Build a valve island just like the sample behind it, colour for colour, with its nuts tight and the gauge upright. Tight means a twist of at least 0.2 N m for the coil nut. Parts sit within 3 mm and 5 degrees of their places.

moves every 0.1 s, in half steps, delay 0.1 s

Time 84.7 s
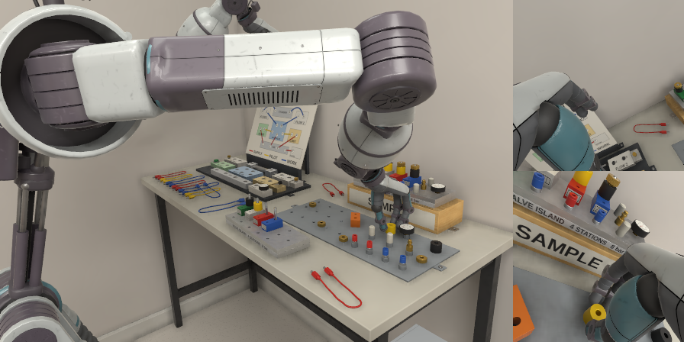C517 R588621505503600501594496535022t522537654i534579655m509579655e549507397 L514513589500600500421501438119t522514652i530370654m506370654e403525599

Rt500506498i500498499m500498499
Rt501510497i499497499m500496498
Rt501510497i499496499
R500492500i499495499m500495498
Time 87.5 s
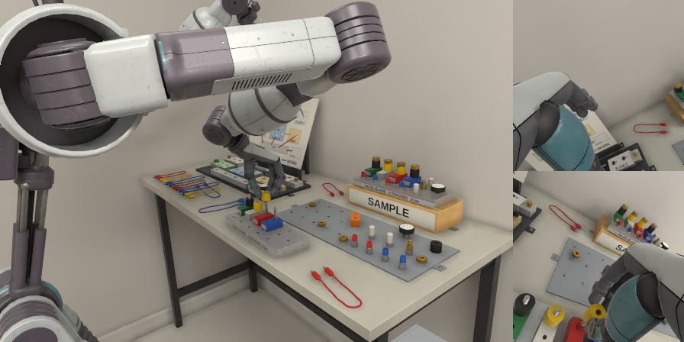C517 R500598524504600502592496539019t522539653i534578655m509578654e545499435 L514513589500600500421501438119t522514652i530370654m506370654e403525599

hold
R498504498502500500500
R496508498504500500500e500504502
R498510498504500500500e500504502
R500508500
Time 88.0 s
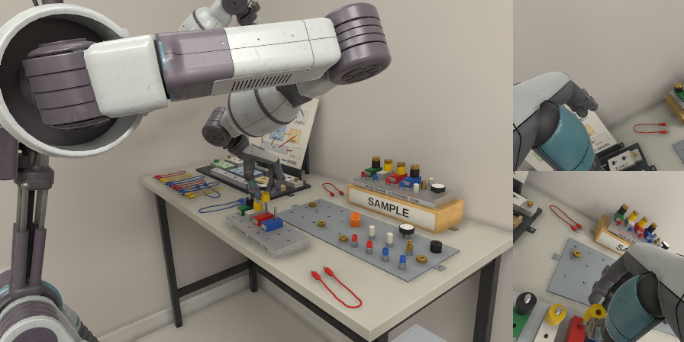C517 R499599524504600503592495539019t522539653i534578655m509578654e545499435 L514513589500600500421501438119t522514652i530370654m506370654e403525599

R502508500t499509498
R502508498
R500510498
R500510500
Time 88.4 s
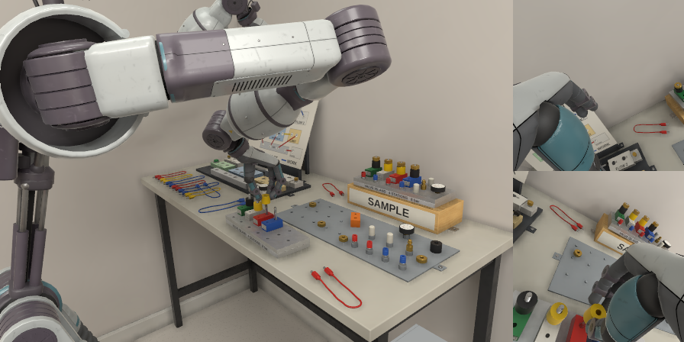C517 R500600524504600504592495539019t522539653i534578655m509578654e545501435 L514513589501600500421501438119t522514652i530370654m506370654e403525599

R500516500
R500520500
R500522500
R500522500
